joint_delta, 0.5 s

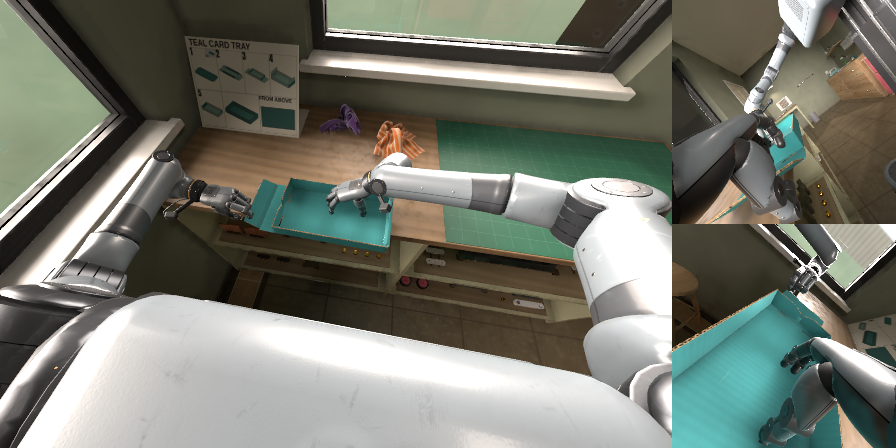R joints 66 39 -87 94 90 -34 -28, 512 45 818, 1 1 -100, 3 100 1, 83, tips 17 -4 123, 28 95 125, 6 96 124, -17 97 121. L joints 6 50 -2 73 121 -98 -99, 427 345 833, 0 -58 -82, 1 82 -58, 29, tips 17 -15 108, 27 -77 109, 6 -44 75, -13 -41 67. Torso joints 684. Base. Head 10 60. Camera 114 11 1422, 49 9 -87, 17 -98 0

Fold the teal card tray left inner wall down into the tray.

R497493497489504496494498t500502500i500500500m500500501r500500500 L485485470546493553510500t500500500i500500500m500500500r500500500 B500500500 E499500
